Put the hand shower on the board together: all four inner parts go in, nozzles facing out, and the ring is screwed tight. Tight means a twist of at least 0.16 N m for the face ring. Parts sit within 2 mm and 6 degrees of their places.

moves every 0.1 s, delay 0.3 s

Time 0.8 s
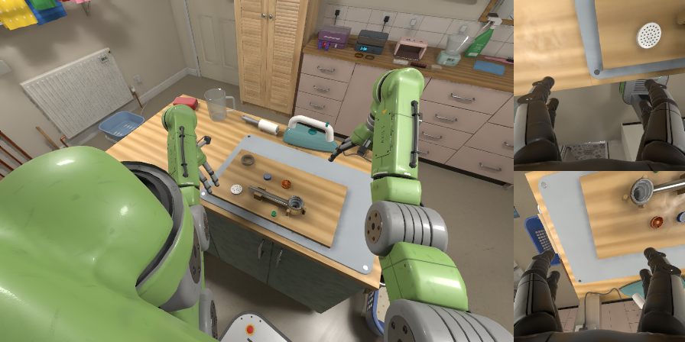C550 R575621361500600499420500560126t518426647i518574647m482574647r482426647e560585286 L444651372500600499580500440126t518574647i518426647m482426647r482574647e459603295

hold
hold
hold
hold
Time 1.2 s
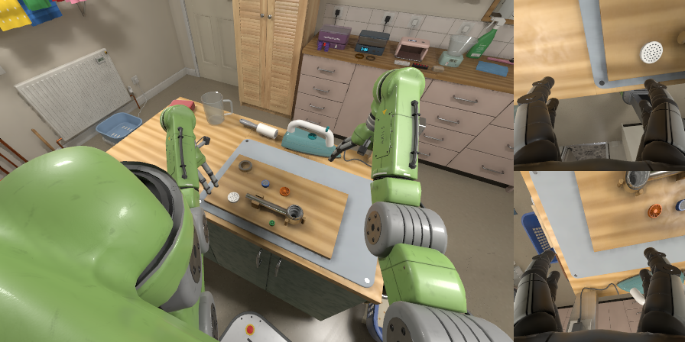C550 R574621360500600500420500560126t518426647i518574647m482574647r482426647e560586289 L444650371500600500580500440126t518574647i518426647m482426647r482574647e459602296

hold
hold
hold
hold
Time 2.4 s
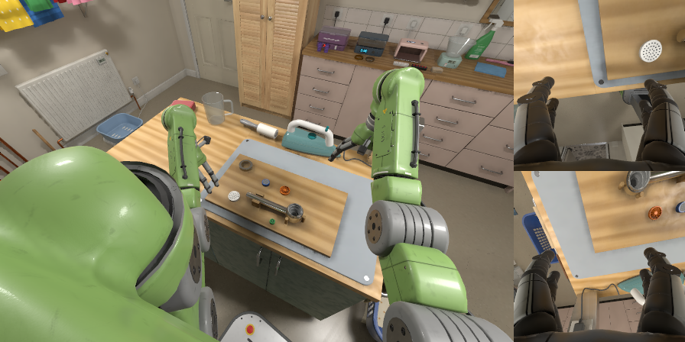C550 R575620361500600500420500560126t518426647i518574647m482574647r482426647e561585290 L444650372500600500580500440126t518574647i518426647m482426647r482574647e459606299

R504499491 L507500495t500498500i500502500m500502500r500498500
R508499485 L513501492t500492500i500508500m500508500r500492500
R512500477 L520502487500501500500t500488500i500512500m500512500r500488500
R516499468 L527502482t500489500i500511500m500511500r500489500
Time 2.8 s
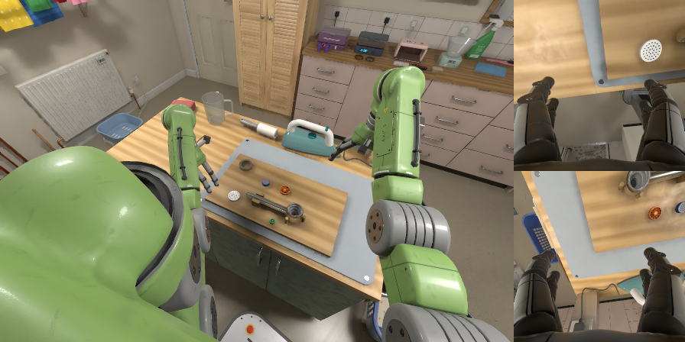C550 R575620361500600500420500560126t518426647i518574647m482574647r482426647e561584290 L444649372500600500580500440126t518574647i518426647m482426647r482574647e459608300

R519499462 L533503479500501500500t500492500i500511500m500511500r500489500
R522499457 L539504476500502500500t500494500i500511500m500511500r500489500
R525499454 L543506474t500495500i500511500m500511500r500489500
R527499453 L544507473500501499500t500495500i500511500m500511500r500489500
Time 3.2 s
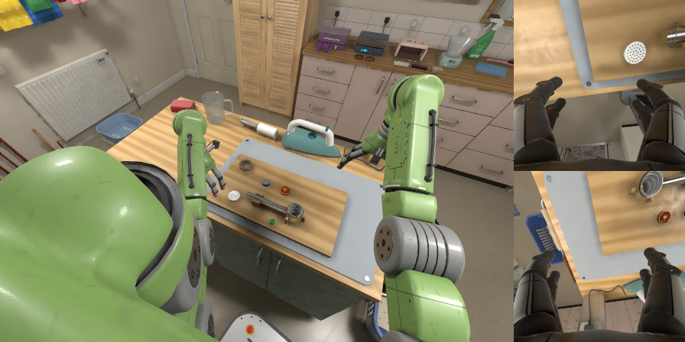C550 R581620351500600501420500560126t518426647i518574647m482574647r482426647e562585282 L454651367500600500580500439107t518561647i518439647m482439647r482561647e462608293

R527500453 L545507473500501499500t500493500i500511500m500511500r500489500
R526500453 L545506473499502499500t500492500i500511500m500511500r500489500
R525500456e504493467 L545506473499502499500t500491500i500512500m500512500r500488500
R500500500500500500500 L500501500500500499500t500491500i500505500m500505500r500495500
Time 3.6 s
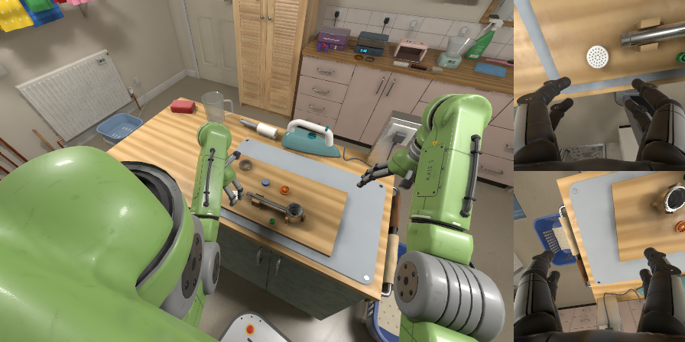C550 R591620333500600501420499560126t518426647i518574647m482574647r482426647e565586267 L472653357499600501578501438087t518554647i518452647m482452647r482548647e466609283

Lt500491500i500505500m500505500r500495500
Lt500492500
Lt500496500
L499499497t500499500
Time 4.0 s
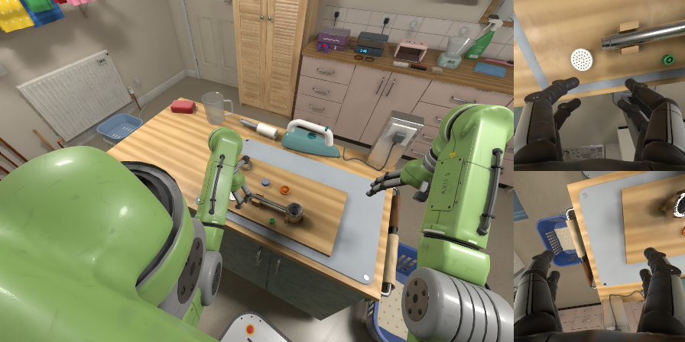C550 R594620327500600502420499560126t518426647i518574647m482574647r482426647e566586261 L477654354499600502578502438065t518543647i518463647m482463647r482538647e467610279

L500499498t500495499i500508499m500508499r500492499
Lt500490498i500515497m500515497r500485497
L499502498t500485497i500520495m500520495r500480495
R501502501 Lt500487497
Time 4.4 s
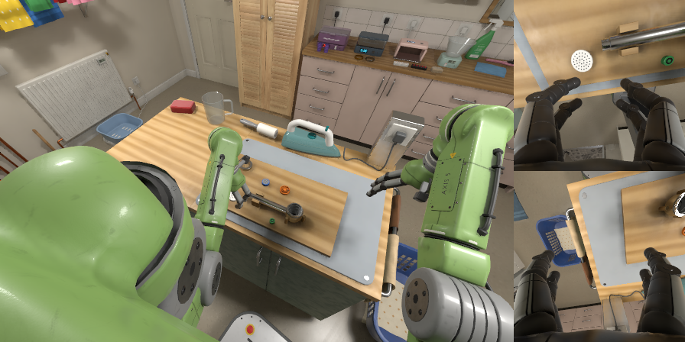C550 R594620327500600502420499560126t518426647i518574647m482574647r482426647e566586260 L477653355500600502578502437057t518538647i518465647m482465647r482535647e467610279

Li500508498m500508498r500492498
Lt500497500i500502500m500502500r500498500
hold
hold
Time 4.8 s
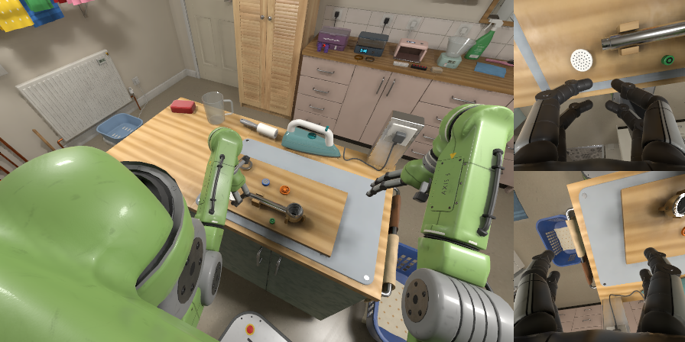C550 R594620327500600502420499560126t518426647i518574647m482574647r482426647e566586260 L477654354500600501578501437025t518524644i518483643m482483643r482517643e467610280

hold
hold
hold
hold
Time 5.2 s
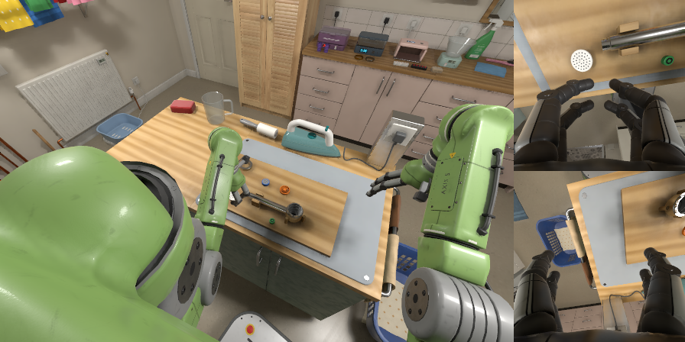C550 R594620327500600502420499560126t518426647i518574647m482574647r482426647e566586261 L477654354500600501578501437021t518521644i518484643m482484643r482516643e467610279

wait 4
Lt500507503i500488504m500488504r500513504
L502499501t500513503i500482504m500482504r500518504
L509499508t500513502i500482503m500482503r500518503e503502512
L517499514r500510501
L521500517i500495500m500495500
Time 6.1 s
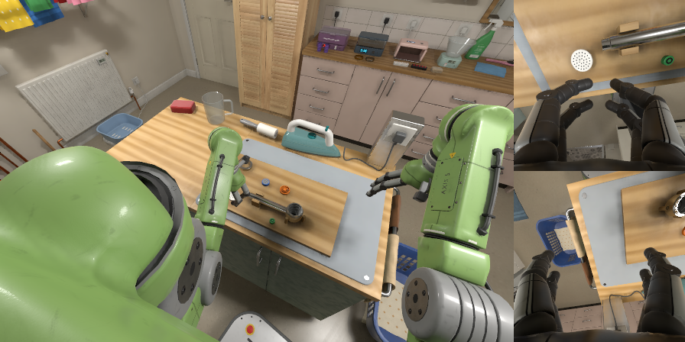C550 R594620327500600502420499560126t518426647i518574647m482574647r482426647e566586261 L477654354500600501578501437029t518525646i518479645m482479645r482521645e467610279

L520499517
L517499514
L512499510
L506499504
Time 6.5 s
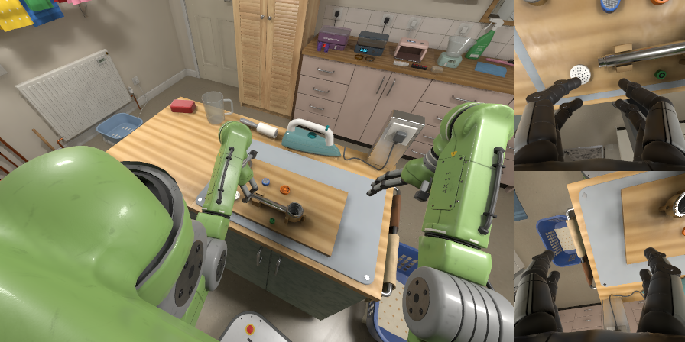C550 R594619327500600502420499560126t518426647i518574647m482574647r482426647e566586261 L484653361499600501578501437054t518535647i518465647m482465647r482534647e469610286

hold
hold
hold
hold
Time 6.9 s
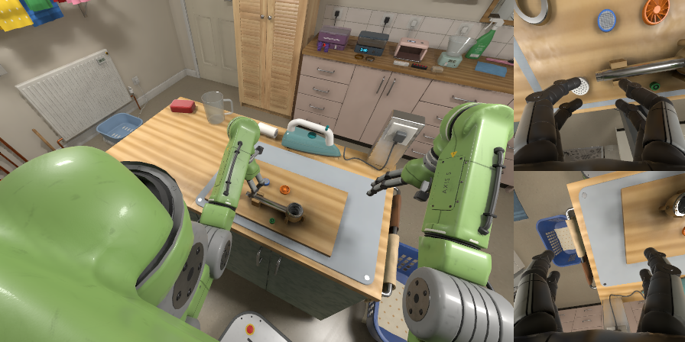C550 R594619327500600502420499560126t518426647i518574647m482574647r482426647e566586260 L488653365499600501578501437054t518535647i518465647m482465647r482534647e470609291

hold
L500499498
hold
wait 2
L501499499
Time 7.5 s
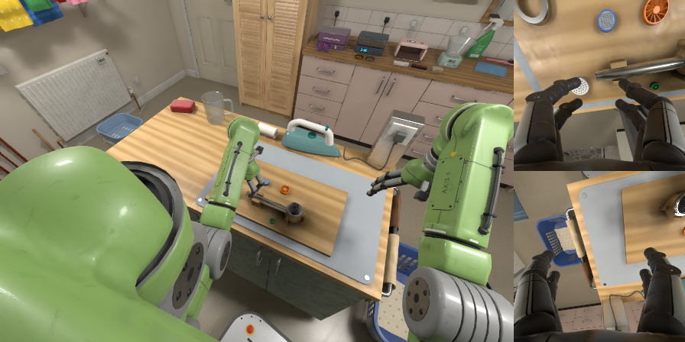C550 R594619327500600501420499560126t518426647i518574647m482574647r482426647e566586260 L488653365500600501578501437054t518535647i518465647m482465647r482534647e470609291

R502500498 L502499499 B499501500
R504499498 L504499498 B499503500
R505499497 L505499497 B498505500
R506499497 L507499497 B497507500
R508499497 L509500497 B496509500
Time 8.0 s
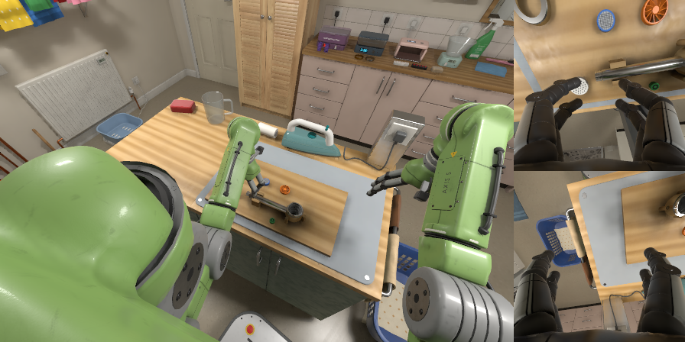C550 R594619327500600501420499560126t518426647i518574647m482574647r482426647e566586260 L489653364500600501578501437054t518535647i518465647m482465647r482534647e470609291

R510498496 L510499496 B495511500
R512499496 L511499496 B494512500
R513500496 L513500496 B494513500
R514500495 L514500496 B494514500
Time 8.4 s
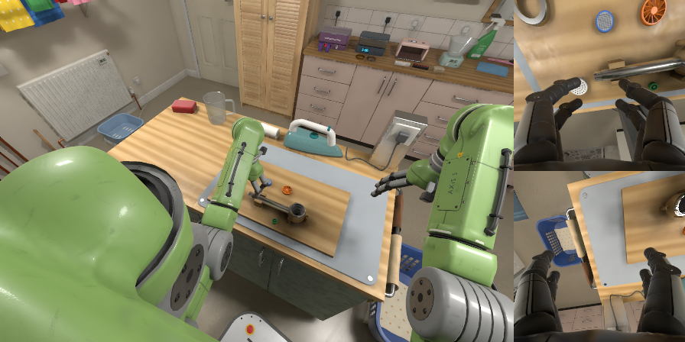C550 R597619327500600502420499560126t518426647i518574647m482574647r482426647e567585260 L492653364499600501578501437054t518535647i518465647m482465647r482534647e471608290

R516499495 L516499495 B494515500
R516499495 L516499495 B493515500
R515499495 L515499495 B493515500
R515499495 L515499495 B494515500
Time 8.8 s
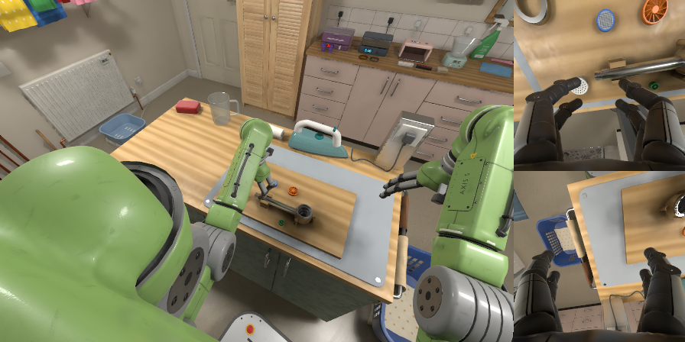C550 R603619325500600501420499560126t518426647i518574647m482574647r482426647e570585261 L497653362499600501578501437054t518535647i518465647m482465647r482534647e473608291

R514499495 L514499496 B494514500
R513500496 L514500497 B494513500
R513500496 L513500496 B494512500
R511500496 L511499495 B495511500
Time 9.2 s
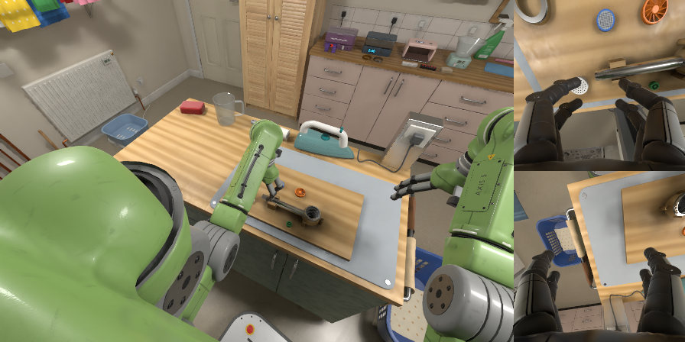C550 R610619324500600501420499560126t518426647i518574647m482574647r482426647e574584261 L504653361499600501578501437054t518535647i518465647m482465647r482534647e474607291

R509499496 L509499496 B496509500
R508498496 L508499497 B497507500
R506499497 L506499498 B498505500
R504500498 L504499498 B498504500
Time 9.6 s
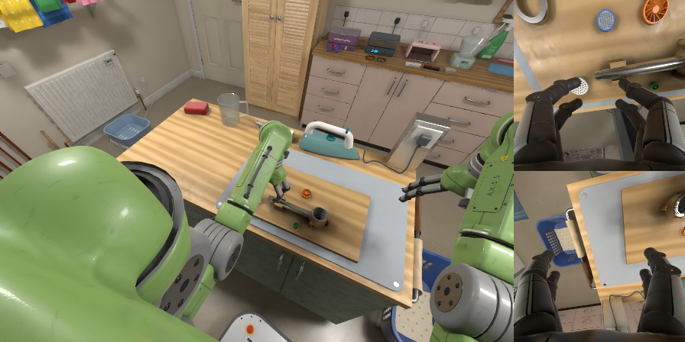C550 R615619323500600501420499560126t518426647i518574647m482574647r482426647e576584261 L510653359499600501578501437054t518535647i518465647m482465647r482534647e476606291

R502500498
hold
hold
hold
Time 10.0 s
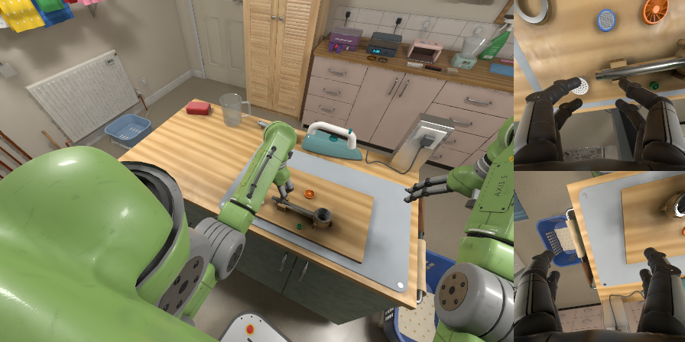C550 R618619322500600501420499560126t518426647i518574647m482574647r482426647e578584261 L512653359500600501578501437054t518535647i518465647m482465647r482534647e477606291

hold
hold
L505500491499501500500
L513500481
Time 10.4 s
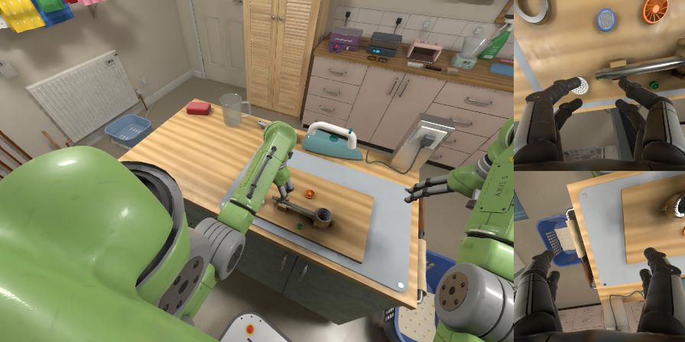C550 R618619322500600502420499560126t518426647i518574647m482574647r482426647e578584261 L512653359500600501578501437054t518535647i518465647m482465647r482534647e477606291

L522501468499502500500
L529502459499503499500
L532505454500503500500
L531509456500503500500
